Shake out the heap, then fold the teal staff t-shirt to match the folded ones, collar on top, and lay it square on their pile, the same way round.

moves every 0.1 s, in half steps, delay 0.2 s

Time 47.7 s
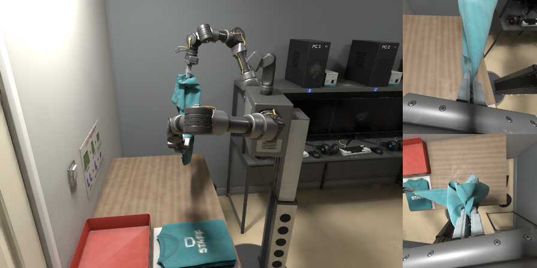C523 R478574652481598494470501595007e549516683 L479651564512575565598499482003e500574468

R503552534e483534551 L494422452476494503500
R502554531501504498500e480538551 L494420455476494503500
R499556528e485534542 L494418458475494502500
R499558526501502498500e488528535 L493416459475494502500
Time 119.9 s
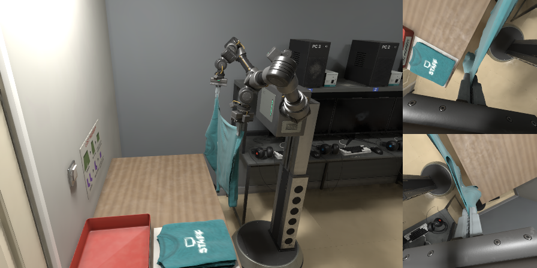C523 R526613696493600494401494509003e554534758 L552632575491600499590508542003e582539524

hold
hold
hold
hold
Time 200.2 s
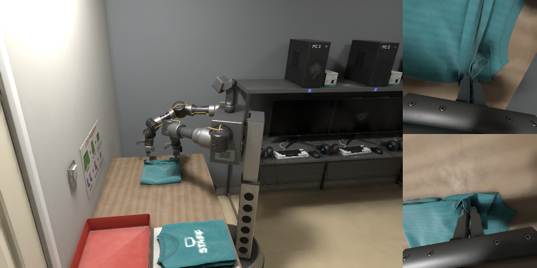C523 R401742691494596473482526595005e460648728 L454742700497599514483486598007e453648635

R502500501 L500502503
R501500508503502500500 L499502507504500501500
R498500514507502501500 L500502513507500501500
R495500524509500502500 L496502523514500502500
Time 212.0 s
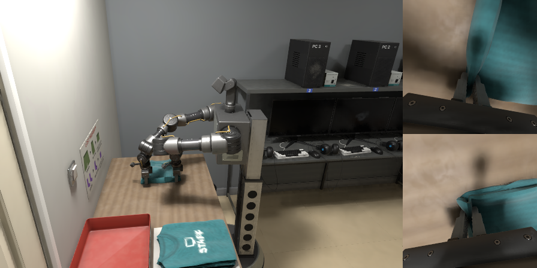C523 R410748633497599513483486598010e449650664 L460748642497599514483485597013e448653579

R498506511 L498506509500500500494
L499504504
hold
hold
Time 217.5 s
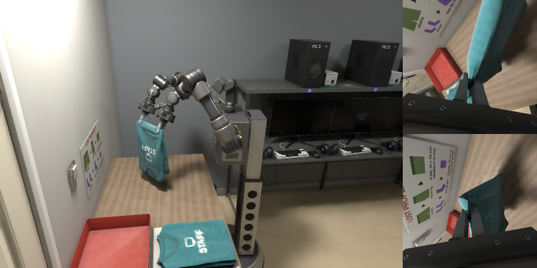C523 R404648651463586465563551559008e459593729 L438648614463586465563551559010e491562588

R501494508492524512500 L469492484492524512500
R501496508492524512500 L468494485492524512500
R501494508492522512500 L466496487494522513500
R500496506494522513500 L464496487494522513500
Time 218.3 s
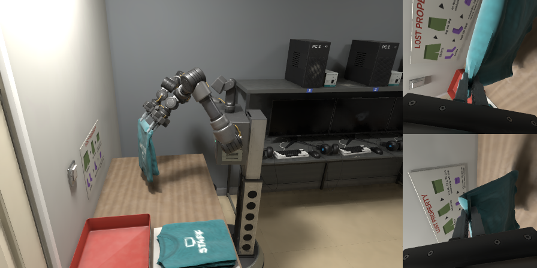C523 R404646654439574473568567530008e461591732 L424646608439574473568567530009e490561582

R499496502495522515500e516462463 L462496489495522515500e477514456
R499496502497524516500 L461496490497522516500e466522447
R498498499498524514500e509466447 L461496490498522514500e469522447
R497498497498522514500e514460441 L458496490498522514500
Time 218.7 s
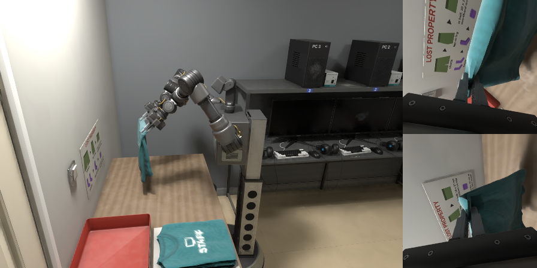C523 R403645655428567481565575517008e462586727 L415645606428567481565574516009e487563575

R497498497500520513500e519460438 L462496491498520514500
R498498499498516511500e517468446 L471498496498516511500
R500498500499512507500 L480498499499512510500
R500498503499508504500e507486477 L489500501
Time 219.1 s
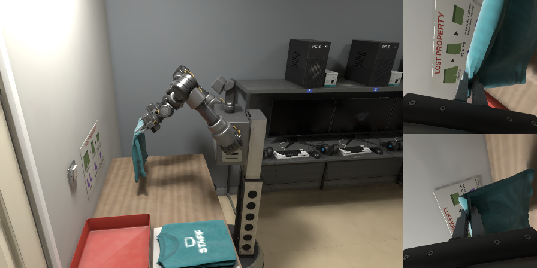C523 R403645655420560491559580507008e465579715 L408645604421560491560580507009e482567565

hold
hold
L502498501
hold
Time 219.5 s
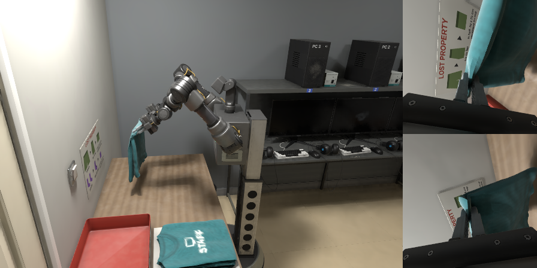C523 R402645654417556496556583502008e467576709 L404645604417556496556583503008e480568562

R501500498
hold
hold
hold
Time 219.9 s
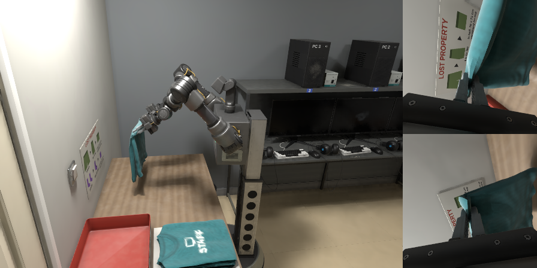C523 R403645655417556496556583502008e466576709 L404645604417556496556583503008e480568562

hold
hold
hold
hold
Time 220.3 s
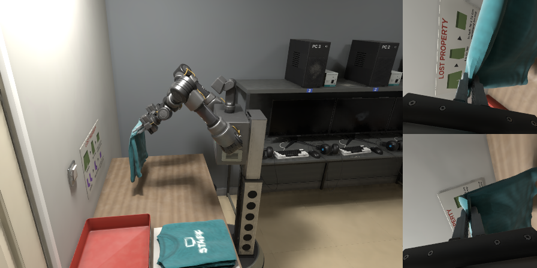C523 R403645654417556496556583502008e466576709 L404645604417556496556583503008e480568562

hold
hold
hold
hold
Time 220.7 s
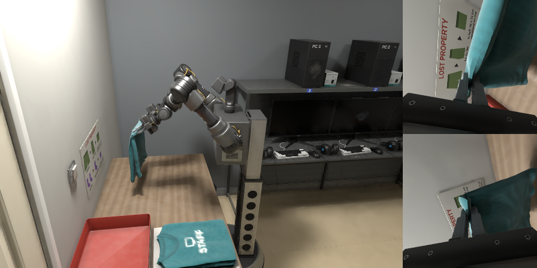C523 R403645654417556496556583502008e466576709 L404645604417556496556583503008e480568562

hold
hold
hold
hold
B499500496
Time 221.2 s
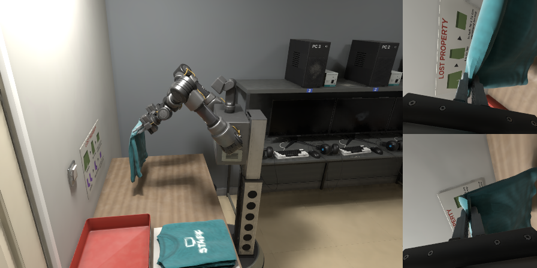C523 R403645654417556496556583502008e466576709 L404645604417556496556583503008e480568562

B496500488
B493500478
R503498505 B491500468
B489500459
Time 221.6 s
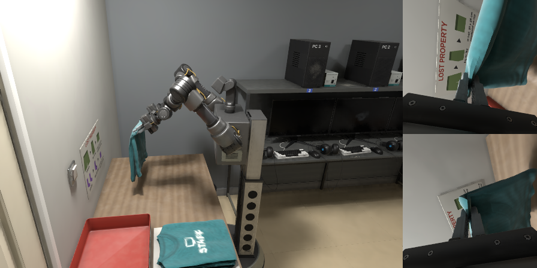C523 R404645657417556498556583501008e468576710 L404645607417556498556583502008e480568563

R503498505 L503498505 B486501451
B484501444
L503498503 B482501438
B480501432
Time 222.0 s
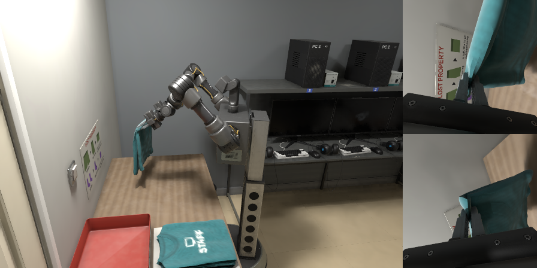C523 R413645678418556509556583494008e482576720 L407645627417556509555583494008e476568573

R504498501 B478501426
B478502423
L502498501 B477502419
B477502420
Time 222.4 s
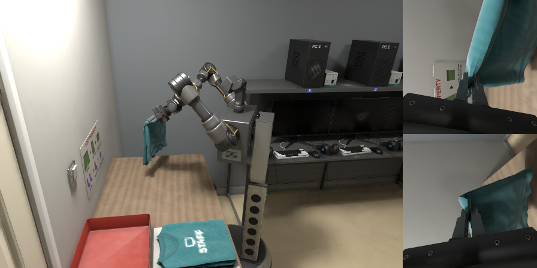C523 R434645706421556526553583482008e509576733 L417645658421556526553583483008e474568590

L501500498500502500500 B476502419
B476502420
L501498496 B477502422
B478502425
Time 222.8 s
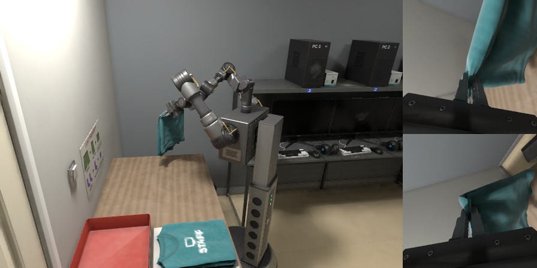C523 R465645733430556544547583470008e544576741 L437645691430556545547583470008e475569610

B479502429
B481501435
B483501441
B485501447
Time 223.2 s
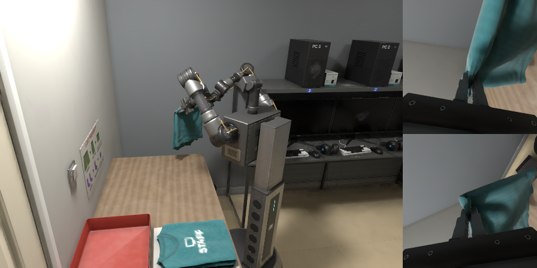C523 R499645750441556559539583460008e578576740 L462645715442556559539583460008e481569628

R496500499 L497500497 B487501454
B489501463
L497500497 B492501473
B495501481
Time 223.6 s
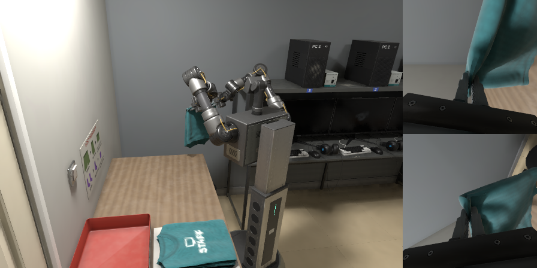C523 R523645757451556567532583455008e602576735 L482644728452556568533583455008e487569640

R496500499 L496500499500498500500 B497501491
R494500498 L496500499 B496501497
B489501500
B478501501
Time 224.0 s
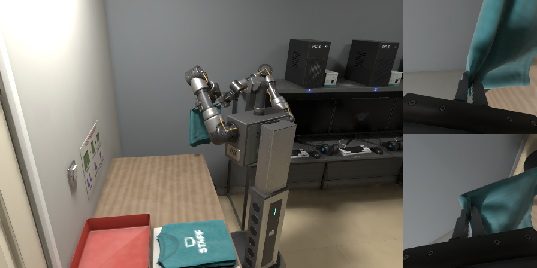C523 R530645758454556569530583453008e610576732 L488645731454556569531583454008e490568644

B467500503
B457500504
B450500503
B443500502
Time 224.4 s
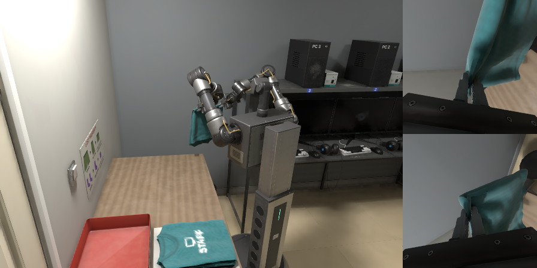C523 R536646750455556569530583453008e615576724 L493645723454556569531583453008e495568638

B437500503
B433500502
B433500502
B432500502
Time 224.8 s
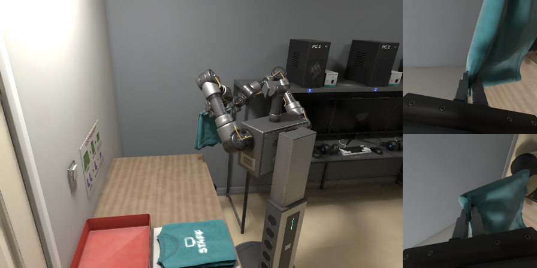C523 R550645729455556569530583453008e628576704 L507645701454556569531583453008e508568617

B435499502
B439499502
B445500500
B451500499
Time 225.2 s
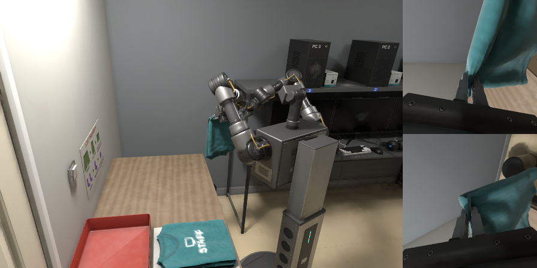C523 R566645703454555569530583453008e643576680 L523644676454555569531583454008e524568593

B460500500
B469500501
B480500500
B491500500
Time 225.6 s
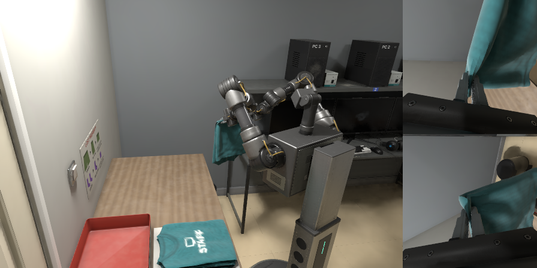C523 R577645687454555570530583453008e655576662 L534644660454555569531583454008e536568575

B497500502
B498500508
B496499517
B493499527
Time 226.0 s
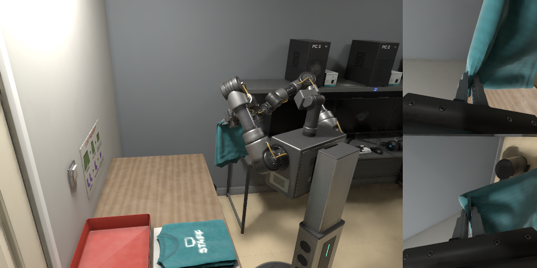C523 R577645684454556569531583453008e657576657 L535645656454556569531583454008e539568570

L501496490 B491499536
R498496493 B489499544
L497500497 B487499552
R497500500500500500500 B486499558
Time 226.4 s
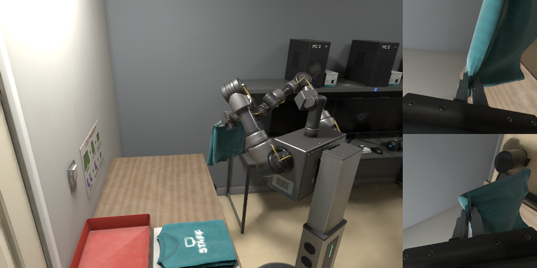C523 R567645675448556565535583456008e650576656 L527644643448556565535583457008e538568560

B484499564
L501498496 B482498570
B481498574
B481498576
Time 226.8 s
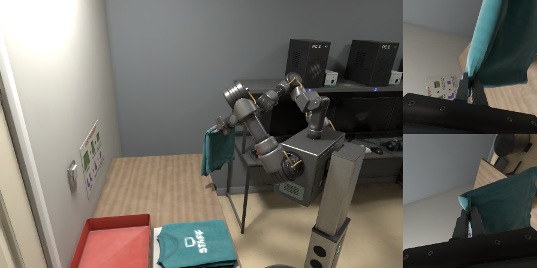C523 R548645654437556554542583463008e634576651 L515645616437556554543583464008e541568537

B480498578
R502500501500498500500 B480498581
B480498581
L501498498 B480498581
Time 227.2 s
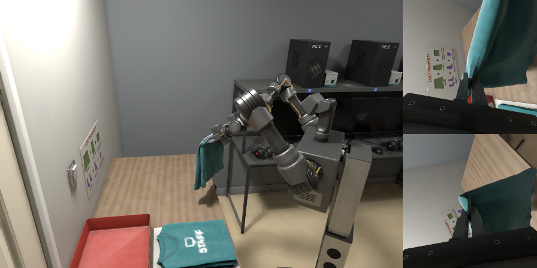C523 R532645626427556540549583473008e615576640 L507645582427556540549583473008e550568507

B479498581
B480498579
B481498575
R500500503 B482498572
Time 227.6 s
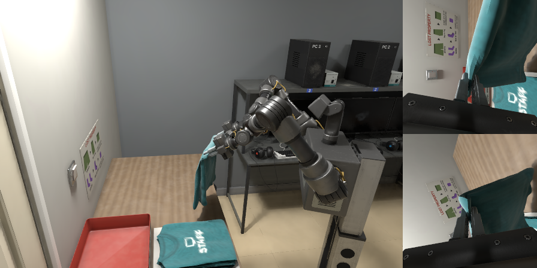C523 R520645585419556517555583488008e598576624 L508645536419556518554583488008e568568479

B483498568
B485498562
B486498556
R500500503 L500500503 B487499550
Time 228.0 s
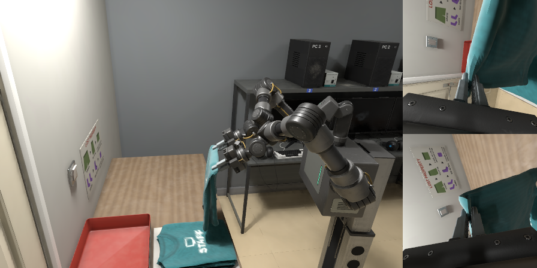C523 R518645553417556500556583500008e586576607 L518645502417556501556583500008e589568458

B490499542
R500498506 B492499534
B494499528
L497500503 B496499518
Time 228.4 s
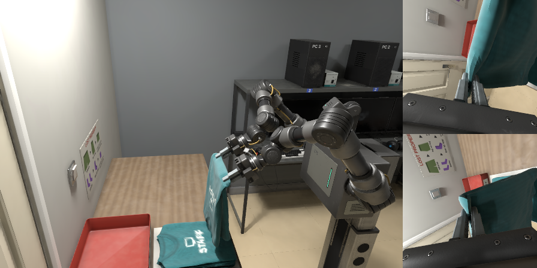C523 R522645531418556488555583508008e580576593 L528644481418556489555583508008e605568447

R500500503 B498499510
R500500503500502500500 L499500504
hold
hold
